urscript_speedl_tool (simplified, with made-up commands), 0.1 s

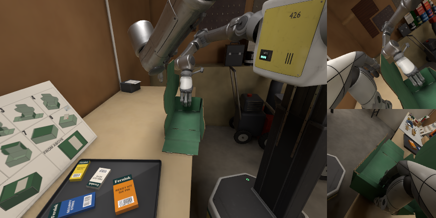R 125 365 836, 2 100 9, -21 10 -97, 20, tips 16 35 133, 24 71 134, 6 72 134, -12 69 130. L -7 150 673, 8 91 41, -16 42 -89, 67, tips 12 -9 134, 25 -92 136, 7 -93 135, -12 -94 131. Camera 1263, -2 43 90, 100 4 0

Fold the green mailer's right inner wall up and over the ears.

right: speedl(in_tool([-0.003, 0.002, 0.003, 0.00, 0.00, 0.00]), a=5)
right: rq_move(243)
right: set_thumb([0.000, 0.000, 0.000])
right: set_index([0.000, 0.000, 0.000])
right: set_middle([-0.004, 0.006, 0.009])
right: set_ring([0.000, 0.000, 0.000])
left: speedl(in_tool([0.000, -0.001, 0.000, 0.00, 0.00, 0.00]), a=5)
left: rq_move(90)
left: set_thumb([0.000, 0.000, 0.000])
left: set_index([0.000, 0.000, 0.000])
left: set_middle([0.000, 0.000, 0.000])
left: set_ring([0.000, 0.000, 0.000])
